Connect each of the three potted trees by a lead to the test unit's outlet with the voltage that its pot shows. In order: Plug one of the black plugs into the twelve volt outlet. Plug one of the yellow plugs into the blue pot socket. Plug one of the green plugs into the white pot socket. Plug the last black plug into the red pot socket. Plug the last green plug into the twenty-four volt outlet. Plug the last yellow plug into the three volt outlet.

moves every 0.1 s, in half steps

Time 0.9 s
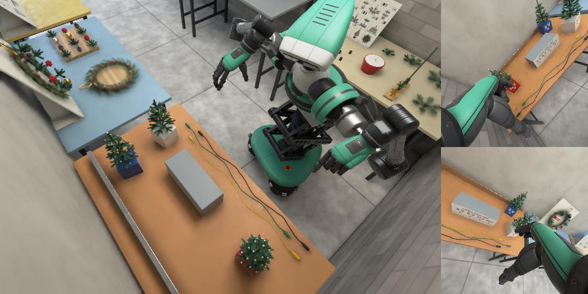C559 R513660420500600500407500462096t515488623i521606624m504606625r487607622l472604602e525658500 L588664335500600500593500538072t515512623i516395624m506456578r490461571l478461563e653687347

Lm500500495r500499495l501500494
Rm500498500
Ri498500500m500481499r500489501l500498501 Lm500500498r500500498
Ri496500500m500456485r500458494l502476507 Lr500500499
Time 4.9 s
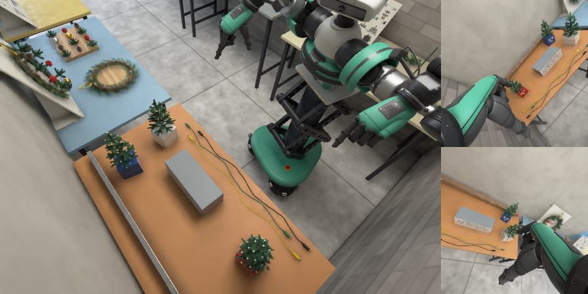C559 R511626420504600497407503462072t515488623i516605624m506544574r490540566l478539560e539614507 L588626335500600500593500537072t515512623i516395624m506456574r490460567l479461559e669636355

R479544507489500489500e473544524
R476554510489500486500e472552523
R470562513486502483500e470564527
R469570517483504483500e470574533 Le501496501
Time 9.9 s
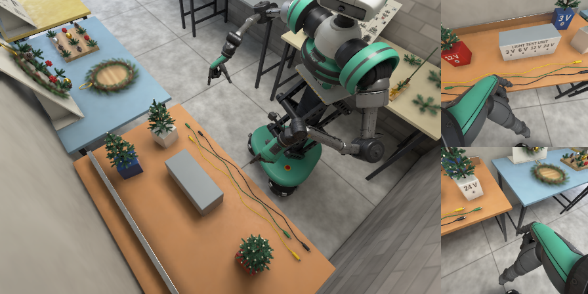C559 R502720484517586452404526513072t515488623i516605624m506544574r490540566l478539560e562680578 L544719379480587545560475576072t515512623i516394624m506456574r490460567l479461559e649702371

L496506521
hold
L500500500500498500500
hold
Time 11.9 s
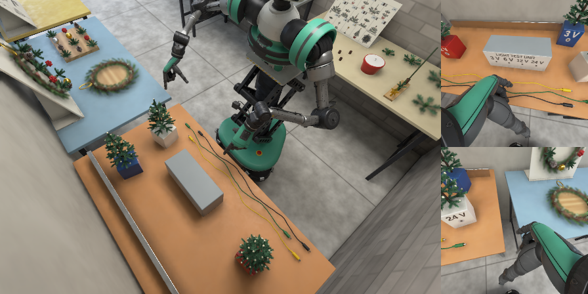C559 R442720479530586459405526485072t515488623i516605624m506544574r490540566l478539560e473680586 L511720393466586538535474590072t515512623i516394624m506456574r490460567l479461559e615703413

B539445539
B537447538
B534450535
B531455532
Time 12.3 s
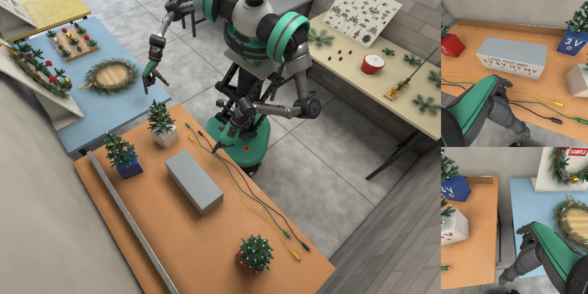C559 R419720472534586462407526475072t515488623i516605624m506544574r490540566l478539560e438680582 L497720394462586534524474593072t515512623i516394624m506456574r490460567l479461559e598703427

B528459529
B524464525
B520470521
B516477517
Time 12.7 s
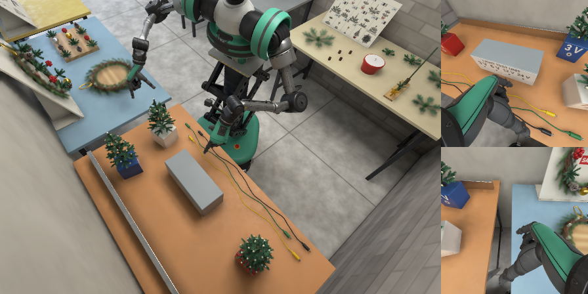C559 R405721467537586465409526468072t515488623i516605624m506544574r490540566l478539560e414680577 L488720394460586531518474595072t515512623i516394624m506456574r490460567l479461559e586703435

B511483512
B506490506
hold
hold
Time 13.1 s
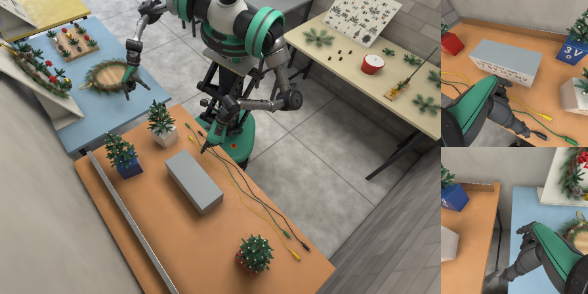C559 R399720464538586466410526465072t515488623i516605624m506544574r490540566l478539560e407680575 L485720394459586530515474595072t515512623i516394624m506456574r490460567l479461559e582703437

hold
hold
hold
hold
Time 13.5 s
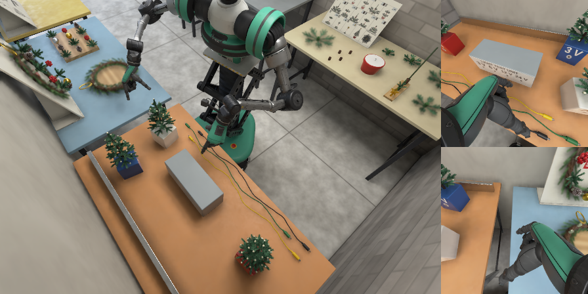C559 R399720464538586466410526465072t515488623i516605624m506544574r490540566l478539560e407680575 L485720394459586530515474595072t515512623i516394624m506456574r490460567l479461559e582703437

hold
hold
L498512515494514502500t500496501i500504501
L494524531490528503500t500490501i500509501
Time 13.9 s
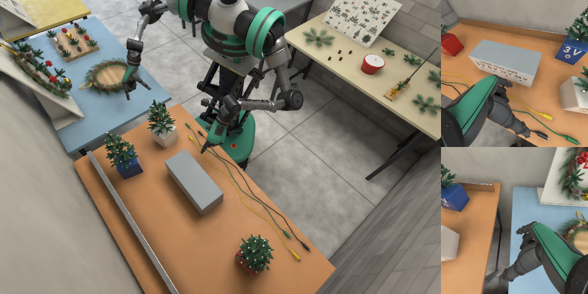C559 R399720464538586466410526465072t515488623i516605624m506544574r490540566l478539560e407680575 L485721396460586530519476595070t515511623i516396624m506456574r490460567l479461559e583703438

L494528537488534503500t500489501i500511501
L492528538489534505500t500488500i500513497
L493530540489536505500t500490495i500513489
L495530539487536506500t500488488i500514483
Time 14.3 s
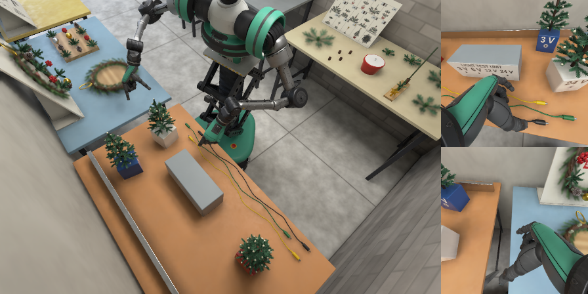C559 R399720464538586466410526465072t515488623i516605624m506544574r490540566l478539560e407680575 L483728404466588532544485588046t515496624i516413622m506456574r490460567l479461559e589702441

L495532539488536508500t501488483i501511486
L493532540490534509500t501491487i501510493
L494532535492532509500t501489492i501510498
L495530533492530509500t500490498i500505500
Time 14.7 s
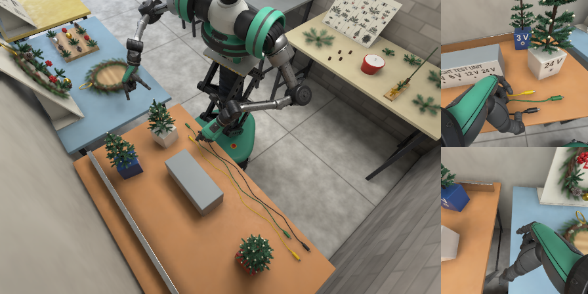C559 R399720464538586466410526465072t515488623i516605624m506544574r490540566l478539560e407680575 L482735412469589533566495575026t517483607i517428608m506456574r490460567l479461559e593700443

L496522528493526506500t500495499i501505500
L498514521495520506500i500503500
L499508511
L499504504501504502500t500499500
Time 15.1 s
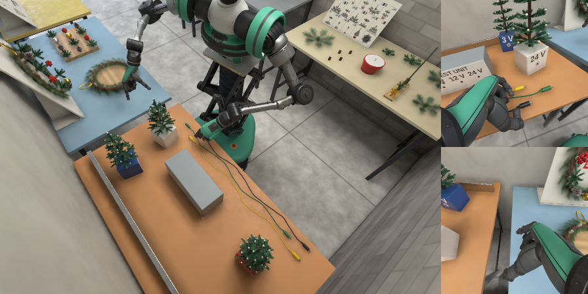C559 R399720464538586466410526465072t515488623i516605624m506544574r490540566l478539560e407680575 L481739417471589534576500564018t517477606i517432608m506456574r490460567l479461559e595699443

Lt500496500i500501500
hold
Lt501496499i501505499m500500499r500499499
Lt501499500i500501500m500500501
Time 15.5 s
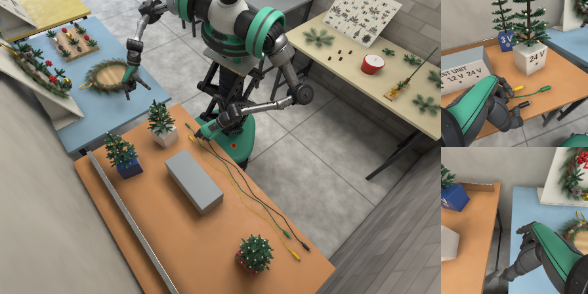C559 R399720464538586466410526465072t515488623i516605624m506544574r490540566l478539560e407680575 L481739417471589535577500564013t517474606i517434608m506457574r490460566l479461559e595699443

L499502502t500498499i500502499m499500500r500500499
L492518507t500500501i500498500m500500501
L487534512i500498500
L487542512
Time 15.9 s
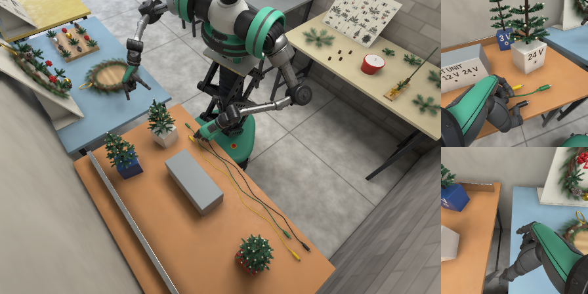C559 R399720464538586466410526465072t515488623i516605624m506544574r490540566l478539560e407680575 L480743418471589535577500564012t517472607i518434607m506457574r490460566l479461559e593701444

L492542509
L497534503
L501524502
L502516501
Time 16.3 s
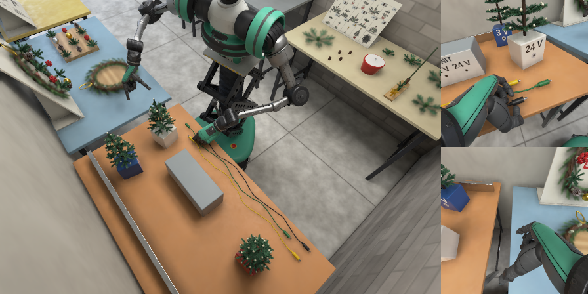C559 R400720464538586466410526465072t515488623i516605624m506544574r490540566l478539560e407680575 L478749419470589535577501564012t518472606i518433607m506457574r490460566l479461559e591703446

hold
Li499500501
Lt498501501
hold
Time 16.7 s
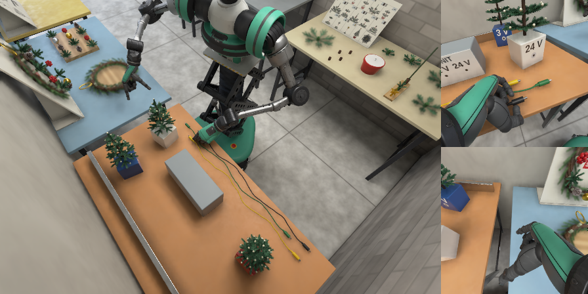C559 R400720464538586466410526465072t515488623i516605624m506544574r490540566l478539560e407680575 L478749419470589535577501564012t519472606i518433607m506457574r490460566l479461559e591703446

Li499500501
Lt499498501i500502501
L502514499501500498500t499496501i500504501
hold
L502514501t499496501i500505501
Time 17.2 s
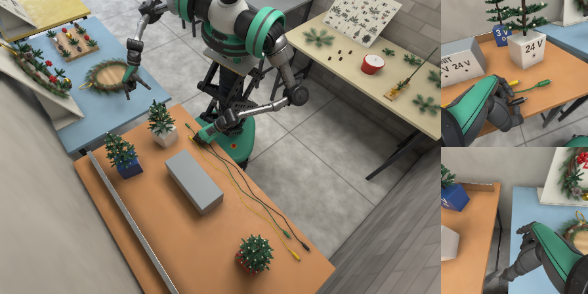C559 R400720464538586466410526465072t515488623i516605624m506544574r490540566l478539560e407680575 L478749419470589534577501564010t519471606i518435607m506457574r490460566l479461559e591703446

hold
Li501505500
Lt499497500i501505500
hold
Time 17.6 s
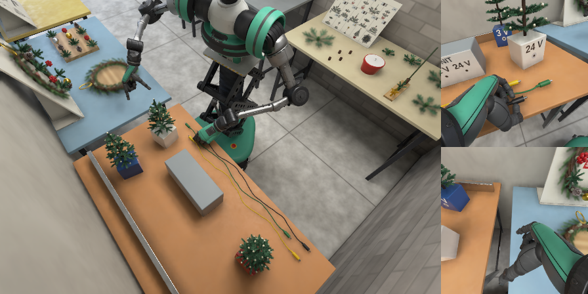C559 R400720464538586466410526465072t515488623i516605624m506544574r490540566l478539560e407680575 L478749419470589534577501564006t519468606i518439608m506457574r490460566l479461559e591703446

Lt498497500i500505500
hold
Lt498497501i500504501
Lt499500500i500501500
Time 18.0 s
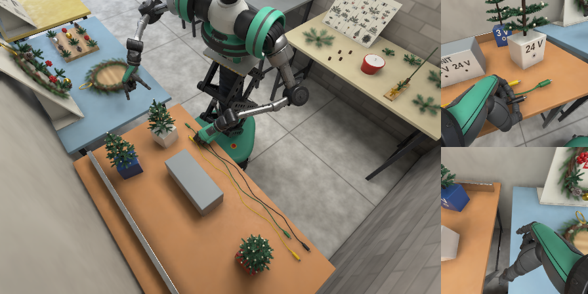C559 R399720464538586466410526465072t515488623i516605624m506544574r490540566l478539560e407680575 L478749419470589534577501564002t519466606i518441608m506457574r490460566l479461559e591703446

Lt499497499i500503499m500500497r500499498l500499498
Lt499495497i501506497r500500497l500500497
L503506503t500490495i502511495m500500497
L503500503t501485492i503515492m500500497r500500497l501500498
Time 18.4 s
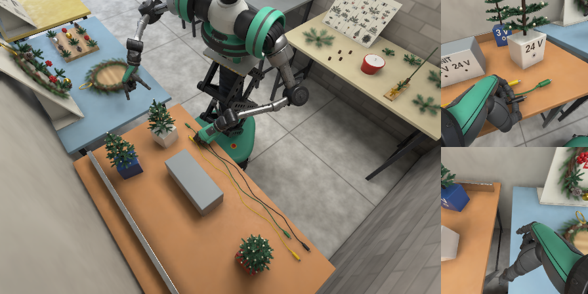C559 R399720464538586466410526465072t515488623i516605624m506544574r490540566l478539560e407680575 L478749419471589534577501564001t519465605i519442606m506457572r490460563l479461557e591704446

L502488501t501484492i503515492m500500497r500500497l501499498
L501476502i503515491m500500497l501499498
L500468500t501485492i503514492m500500497r500500497l500500498
L500466500t501490495i502510495m500500497l500500498
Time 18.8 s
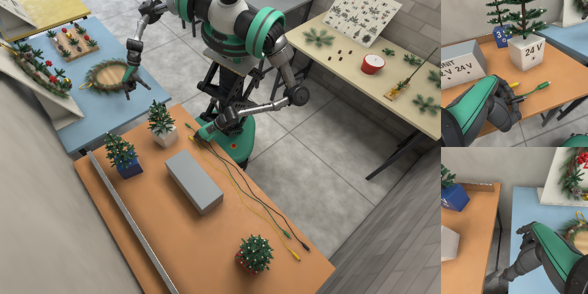C559 R399720464538586466410526465072t515488623i516605624m506544574r490540566l478539560e407680575 L478745419471589535577500564000t518465606i519443607m507456568r490460560l479460554e592703445

L500468500t500493497i501507497m500500497r500499497l500500498
L498472501m500500497l500499498
L500484500m500500497r500499498
Lm500499498r500499498l500499499
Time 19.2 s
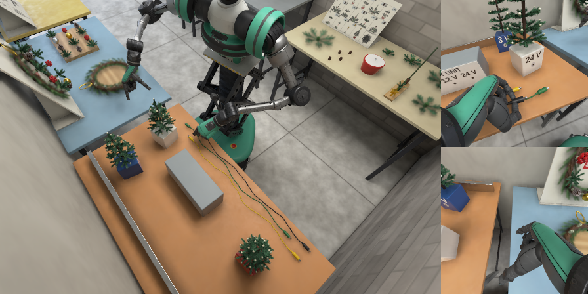C559 R399720464538586466410526465072t515488623i516605624m506544574r490540566l478539560e407680575 L478740419471589535577500564000t518465606i518443608m507456564r490459557l479460552e592701444

hold
hold
R511500495501502498500 L503494491503486497500r499498499l500499499
R523502487504502493500 L507490481509470495500
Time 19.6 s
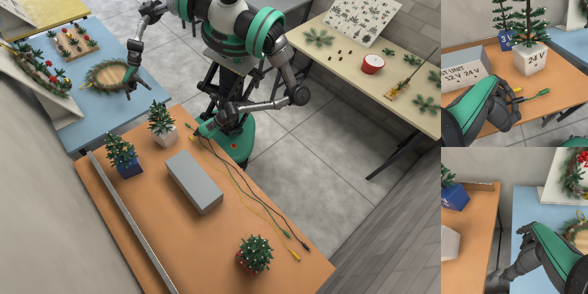C559 R401720463539586466410528466072t515488623i516605624m506544574r490540566l478539560e407681574 L479739418470589534572498569001t518465606i518443608m507455563r490457556l478458551e592702444

R535502484505504490500 L508488477511466495500
R544504479507504490500 L507488475511466495500
R551504475509506487500 L505490474511464495500
R559504472508506485500 L504490470511464495500
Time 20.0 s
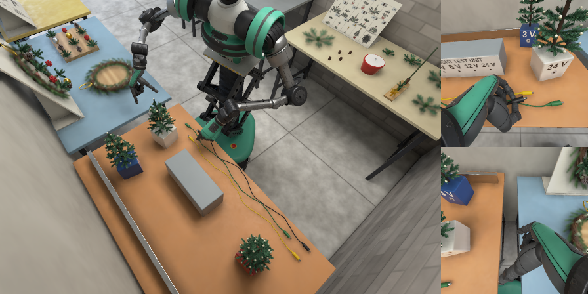C559 R411721459545584470412538472072t515488623i516605624m506544574r490540566l478539560e408687567 L480736412463587533551489585001t518465606i518443608m507455563r490457555l478458551e590705447

R564504471508506485500 L505488467511466495500
R568506468508508485500 L506486463511466495500
R568506468506508486500 L505488461511466495500
R568508469505506488500e518534449 L503490460511466495500
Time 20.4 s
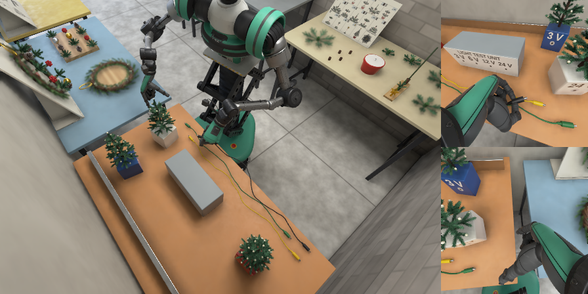C559 R427722452552580471415548479072t515488623i516605624m506544574r490540566l478539560e410694555 L481734404458585531527479594001t518465606i518443608m507455563r490457555l478458551e585708448

R566506470505506488500e520532448 L505490459511466495500
R564506471505506488500e520528448 L506492457512466497500
R564504469505506490500e520522448 L506494457513466496500
R566504468505506490500e523520450 L506496457513466496500
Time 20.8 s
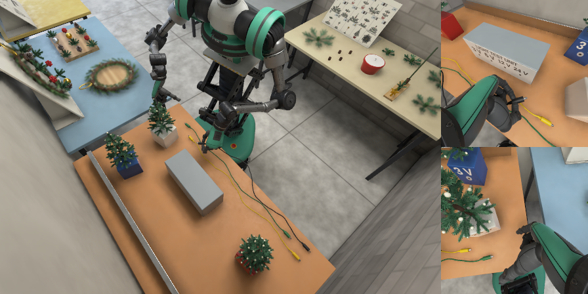C559 R439723447557577472418555484072t515488623i516605624m506544574r490540566l478539560e415700544 L482732396453584528504471595001t518465606i518443608m507455563r490457555l478458551e578710446

R564504471503504491500e519514453 L510498455512466499500t502492496i502508496
R565506473503504491500e507502454 L513502459513466500500t501493496
R567508472506504492500e509500452 L513504461513466500500
R566506470504502493500e513498450 L515508460513466500500i501507496
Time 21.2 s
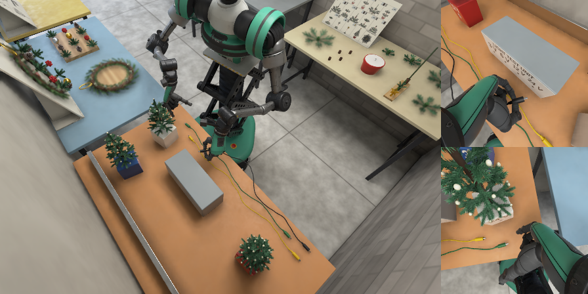C559 R456725440561574473421561490072t515488623i516605624m506544574r490540566l478539560e418701533 L485733385446581523477460589001t518465606i520443608m507455563r490457555l478458551e572712444

R564504469504500493500e511494451 L518512463513466502500
R562504469506500492500e516498449 L522516469513466502500
R554504472504500493500 L523522472512466505500
R545502476503498495500 L524524476510466505500
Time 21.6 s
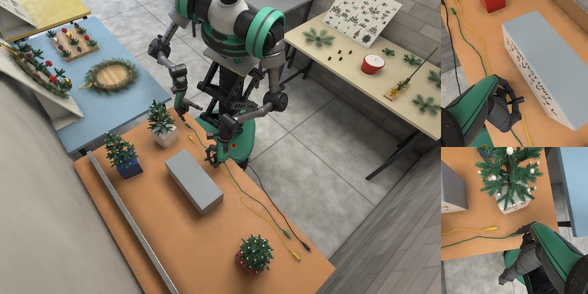C559 R469726434565572476425565492072t515488623i516605624m506544574r490540566l478539560e422701523 L490737378438577515457451576001t518465606i519443608m507455563r490457555l478458551e569713445

R538502480503498495500 L520522482508468506500
R532500482503498495500e510494472 L513520486506474505500
R527500484503498497500e501488475 L496512487505482503500
R521502487e500488479 L485504484502488501500
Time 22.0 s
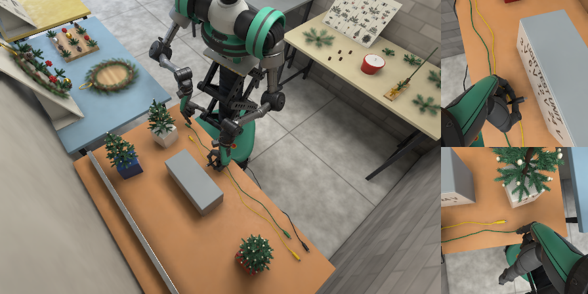C559 R475726431567571478426567493072t515488623i516605624m506544574r490540566l478539560e425700516 L491740375434574508447446566001t518465606i519443608m507455563r490457555l478458551e567715448

R516502491501500498500e502494487 L479500485
R512500492501500498500 L481500487
R507498496 L487498491
R504500499
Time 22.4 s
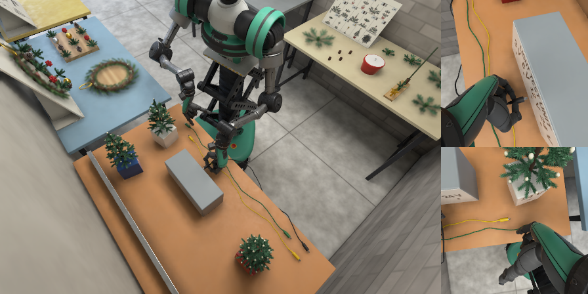C559 R478726429568570479427568493072t515488623i516605624m506544574r490540566l478539560e426699513 L487740372433574506446446564001t518465606i519443608m507455563r490457555l478458551e563714445

hold
hold
R500498500
L500500500
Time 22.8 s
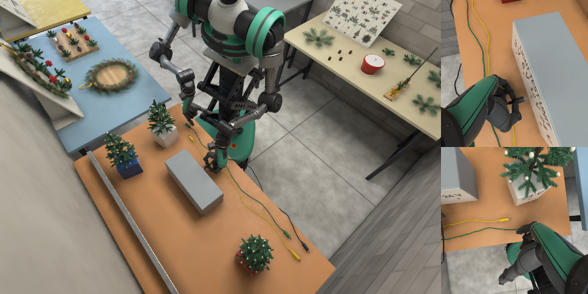C559 R479727429568570479427568493072t515488623i516605624m506544574r490540566l478539560e426699514 L487740372433574506446446564001t518465606i519443608m507455563r490457555l478458551e563714445

hold
hold
Lt502492496
hold
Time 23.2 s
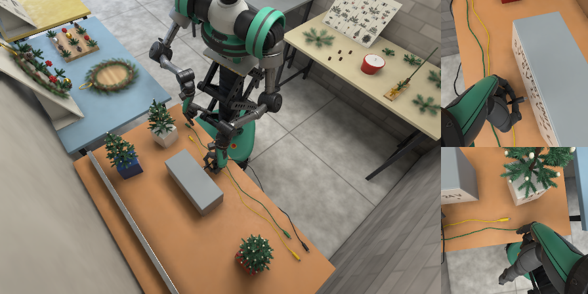C559 R479726429568570479427568493072t515488623i516605624m506544574r490540566l478539560e426699513 L487740372433574506446446564001t518465606i519443608m507455563r490457555l478458551e563714445

L494500500503496497500
L489500499507494494500
L491500497505496494500
L492500494
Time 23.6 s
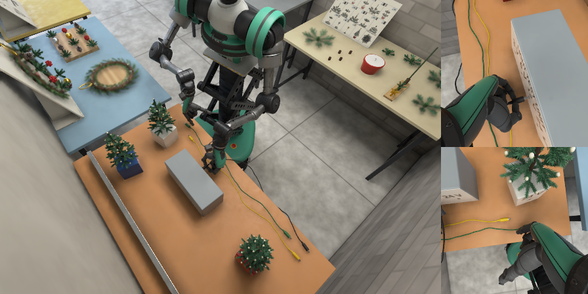C559 R478726429568570479427568493072t515488623i516605624m506544574r490540566l478539560e426699513 L486741371435576507442446561001t519465606i519443608m507455563r490457555l478458551e560714443

L494500495
L493498496
L492498494
L490498493
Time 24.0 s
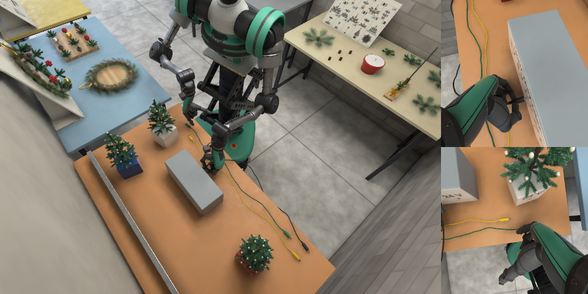C559 R479726429568570479427568493072t515488623i516605624m506544574r490540566l478539560e426699513 L484741370436576507442446561001t518465606i519443607m507455563r490457555l478458551e558713442

L490496493t502490495i501509495
L489496491t502488494i501511494
L486496489t503487493i502512493
L485496490t504485492i503513492
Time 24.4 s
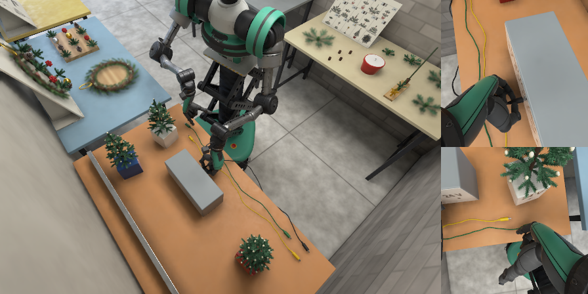C559 R479726429568570479427568493072t515488623i516605624m506544574r490540566l478539560e426699513 L483740369436576507442446561001t517465606i518443607m507455563r490457555l478458551e557713441

L485498490t503483490i504516490
L485498490
hold
L490498493
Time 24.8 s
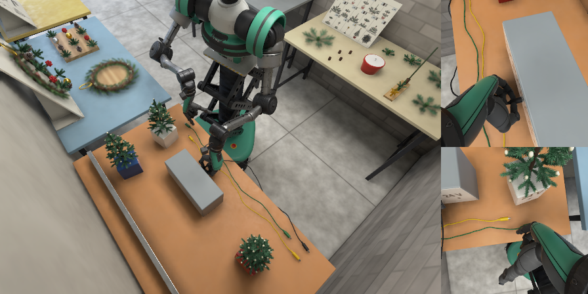C559 R479726429568570479427568493072t515488623i516605624m506544574r490540566l478539560e426699513 L482740368436576507442446561000t515464605i518443608m507455563r490457555l478458551e555712440

L494500495
hold
L495500497
hold
L494500495
hold
Lt503489495i502511494
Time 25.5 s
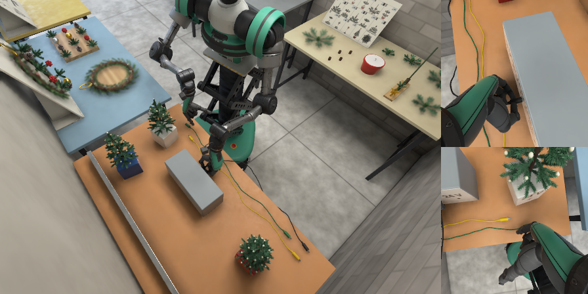C559 R479726429568570479427568493072t515488623i516605624m506544574r490540566l478539560e426699513 L482740368435576507442446561000t515464605i518443608m507455563r490457555l478458551e556712441

L495500497t501497499i501503499
R496500499 L502498499t500501500i500499500
R491500505499500502500 L518488503t500502500
R486500510497502503500 L532476509499502498500t500502501i500498500
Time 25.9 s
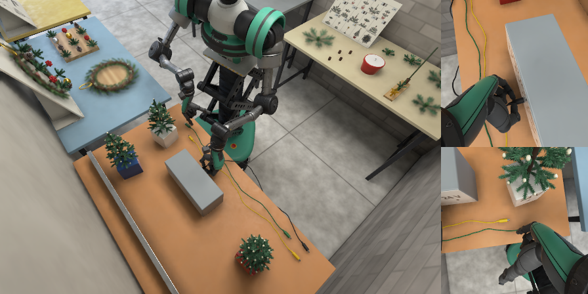C559 R478727429567571479427568493072t515488623i516605624m506544574r490540566l478539560e425699514 L484739368435576507442446561002t515466605i518442608m507455563r490457555l478458551e557713441

R486498515497504505500 L542468517497512497500t500503500i500498500
R484496515497504505500 L538466524493522496500t501507502i499492500m500501504r500502504l500501503
R479498514496504507500 L522474531489528493500t502506500i499492500m500500506e544494502
R473500514496506507500 L504482536489532493500m500500506r500502507l501502506e537492499
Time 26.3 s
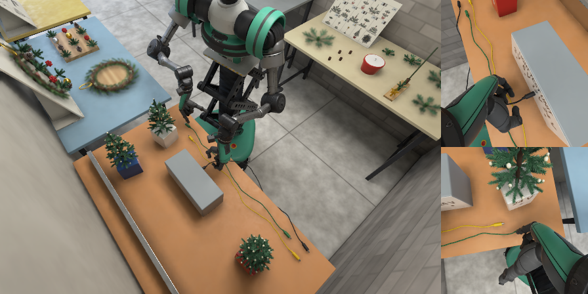C559 R473726433563573474423564493072t515488623i516605624m506544574r490540566l478539560e422699518 L491732375441580512451453573013t516473606i518434608m507456568r490459559l478459553e566712442

R470498517495506510500 L491486540488534493500m500500506r500500504l501501503
R468498520495504510500 L483488542486536496500m500501505r500500503l501502503
R464498519495504512500 L479492544488536495500r500500502l501501503
R461498518496504514500 L477494542488536495500m500500502r500500502
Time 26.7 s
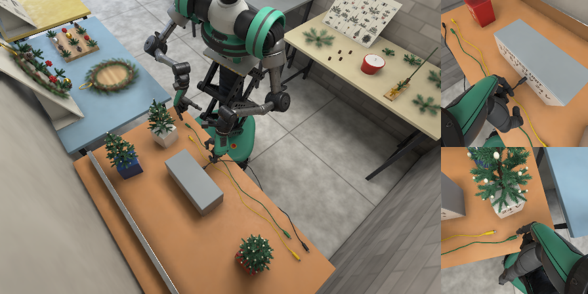C559 R465726436556577469418557493072t515488623i516605624m506544574r490540566l478539560e418698523 L487730384449584519471462588013t517473606i517433608m507457573r490459563l479461558e571711443

R459496518498504513500e473482521 L478496540487534498500r500500502
R459494518498502513500e468472520 L478498538487534500500r500500502l500500501
R458494514498500515500 L477498534488536501500
R460496514498500515500 L478498531488536501500r500501501
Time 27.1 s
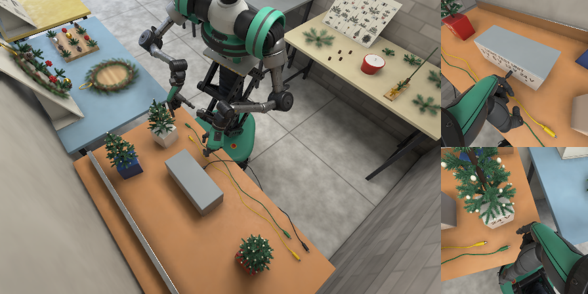C559 R455725439547582466412548493072t515488623i516605624m506544574r490540566l478539560e412693528 L483730392455586524496472596014t517473606i517433608m507456574r490459566l479461559e574710443

R462498511500502515500 L479502529488536501500
R465498508500502513500 L481504527488536503500
R469498507500500513500 L482506524490534503500
R471498507499500511500 L481506522490534503500
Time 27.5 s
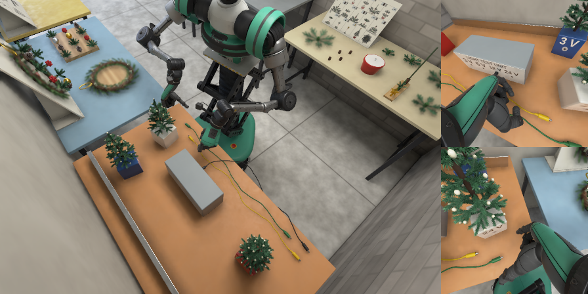C559 R447725441539586465408539494072t515488623i516605624m506544574r490540566l478539560e409691531 L478731398461588528522480595014t517473606i517433608m507456574r490460566l479461559e577709443

R473496506498502509500 L481508520489536505500
R476498505498502509500 L485510519490536507500
R480498504500500508500 L487512520492536507500
R484498503500500506500 L485512521492536507500
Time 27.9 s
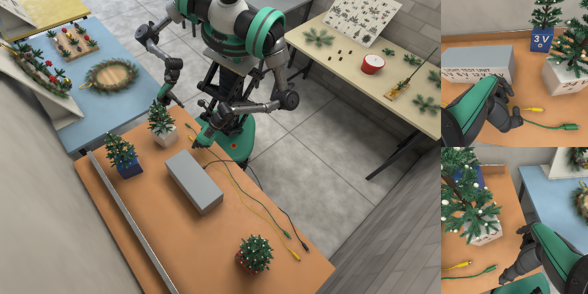C559 R442725442533587464406533494072t515488623i516605624m506544574r490540566l478539560e408689533 L475734403466589531548488587014t517473606i517433608m507456574r490460566l479461559e580707442

R484498503499502504500 L485514519492536507500
R487498504499502504500 L484514517492534507500
R487498504499500504500 L483514520492534509500
R488500501499500504500 L485512519494532508500
